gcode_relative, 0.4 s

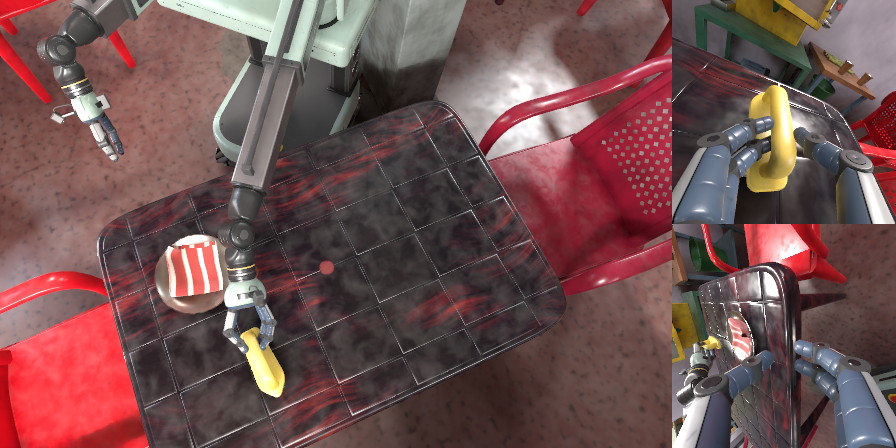R 637 -110 843, 45 48 -75, -51 -55 -66, 22, tips 0 -20 146, 12 19 147, -12 19 147. L 914 388 798, 78 46 -43, 62 -67 41, 17, tips 0 18 145, 12 -19 146, -12 -13 146. Camera 939 591 1860, -31 -13 -94, -38 92 0

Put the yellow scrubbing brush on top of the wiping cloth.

T1 G91 G1 X0.0 Y0.0 Z0.0 A0.0 B0.0 C0.0 S22.7
T2 G91 G1 X-3.2 Y-4.6 Z15.0 A0.0 B0.0 C0.0 S0.0
T2 M100 (thumb) 0.0 -7.5 -3.7
T2 M100 (index) 0.0 5.7 -2.5
T2 M100 (middle) 0.0 6.1 -3.4
